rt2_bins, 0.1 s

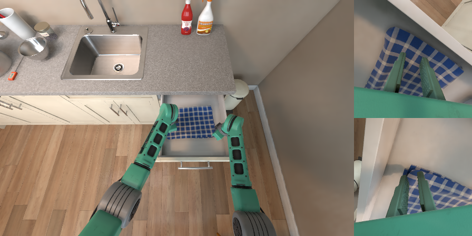R 458 -249 42, 5 5 -100, -66 75 1, 19. L 500 41 53, 0 1 -100, 94 34 1, 30. Base. Head 0 69. Camera 256 0 851, 36 0 -93, 0 -100 0

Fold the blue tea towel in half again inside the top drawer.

0 124 127 126 122 135 118 209 128 128 128 128 128 128 182 128 128 128 128 128
